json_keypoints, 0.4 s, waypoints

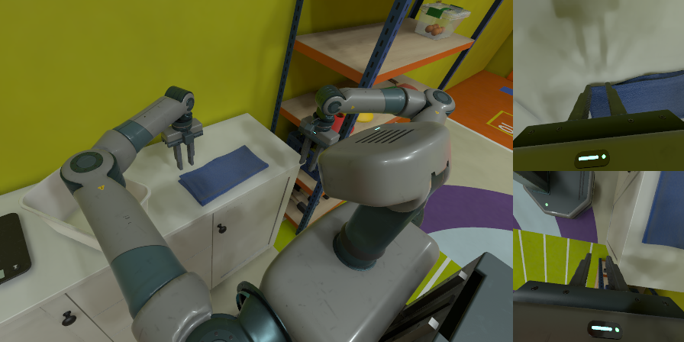R 392 -365 113, 0 0 -100, 100 2 0, 35. L 677 -30 52, -1 -1 -100, 3 -100 0, 33. Camera 22 284 739, 49 -52 -70, -63 -77 13
{"right": {"points": [392.2, -364.7, 232.8, 364.3, -365.6, 112.9, 419.1, -364.8, 112.7]}, "left": {"points": [677.7, -29.4, 172.2, 677.8, -56.7, 52.4, 675.9, -3.3, 52.1]}}

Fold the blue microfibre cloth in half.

{"right": {"points": [392.4, -365.0, 232.9, 364.4, -365.8, 113.0, 419.3, -365.0, 112.8]}, "left": {"points": [673.5, -25.7, 157.4, 676.3, -51.3, 37.5, 671.5, -1.1, 37.3]}}
